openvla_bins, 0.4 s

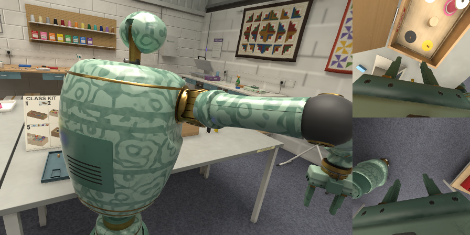R 448 276 605, -10 94 31, 92 21 -33, 59. L -314 -51 1263, -11 94 31, 68 30 -67, 52. Base. Camera 1368, 10 -95 -31

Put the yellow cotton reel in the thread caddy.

128 128 128 128 128 128 137 128 128 128 128 128 128 120 147 84 169
